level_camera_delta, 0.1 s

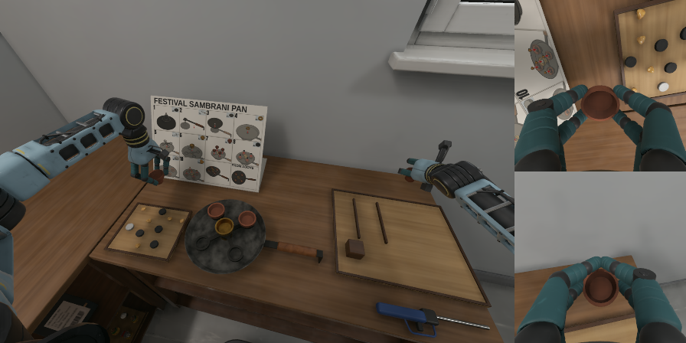R 523 465 479, 32 57 76, 92 0 -38, 0, tips 19 -4 130, 19 7 130, -19 30 131, -19 -29 131. L -329 474 456, -1 100 0, -38 0 -93, 31, tips 19 24 131, 19 -24 131, -19 -24 131, -19 23 131. Base. Head 12 45. Camera 584, 0 71 71, 100 0 0

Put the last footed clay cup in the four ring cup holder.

R455496477500484501500t500509496i500485493m500483496r500517496 L516486479499490500485t500490497i501515496m501516495r501485496 B500500500
